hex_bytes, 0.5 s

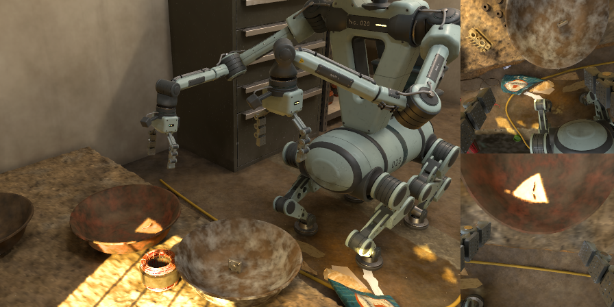R -237 647 1329, -15 98 -11, -61 -1 80, 115. L 115 462 989, 0 100 0, -68 0 73, 116. Camera 1025, -1 42 91, 100 1 0

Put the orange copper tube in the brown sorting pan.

7A28317788187957E6013800800800800800800000
